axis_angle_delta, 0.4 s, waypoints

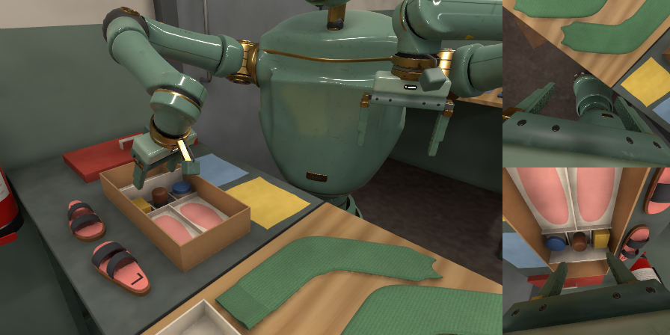R 496 -283 94, -18 -50 -85, 96 -28 -4, 72. L 370 161 183, 0 0 -100, 0 -100 0, 110. Base. Camera 954 105 414, -82 -32 -47, -36 93 0

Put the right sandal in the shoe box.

right position: 3.0 -2.5 3.1; rotation: 0.39 0.12 0.91 27.0; gripper: 8.8
left position: 0.0 0.0 0.0
